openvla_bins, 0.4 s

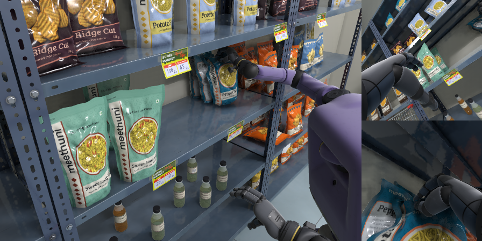R 188 -320 1435, -64 1 76, -3 -100 -1, 0, tips 18 28 105, 26 37 105, 7 37 105. L 171 240 777, -63 22 74, 42 90 10, 83, tips 17 11 104, 26 -92 107, 7 -92 107. Camera 1547, -1 -89 -46

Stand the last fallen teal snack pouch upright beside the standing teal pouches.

128 128 128 128 128 128 170 126 87 137 128 171 136 128 165 133 128 128 128 128 128 128 255 128 128 128 128 128 128 128 128 128
